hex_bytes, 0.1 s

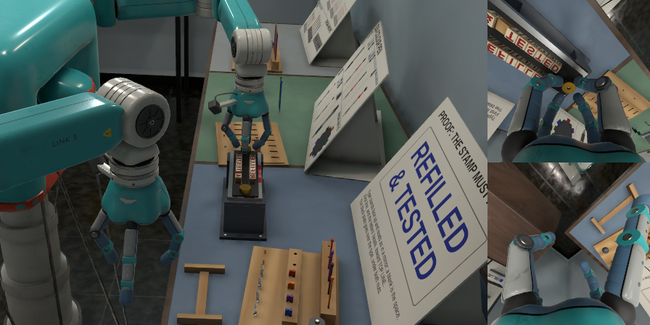R -119 499 618, 0 100 0, 100 0 0, 57, tips 0 -35 123, 96 0 109, 0 35 123, -95 0 110. L 31 565 1088, 0 100 0, -100 0 10, 26, tips 0 20 122, 20 0 123, 0 -19 123, -19 0 123. Base. Camera 678, 2 49 87, 100 -5 0

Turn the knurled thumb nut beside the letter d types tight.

8008008008008008008C780080080080080080080080080080080080080280380A7FB7FF51DC9E800800800800800800800800800800800800800800800
